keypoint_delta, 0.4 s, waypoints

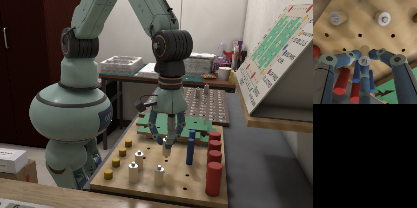R 40 334 677, 0 100 0, -12 0 99, 15, tips 0 -17 146, 14 8 146, -12 7 145. Base. Camera 1311, 1 32 95, 100 -3 0

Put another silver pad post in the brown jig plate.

R533487589497500516501500486t500524486i470481477m528485478
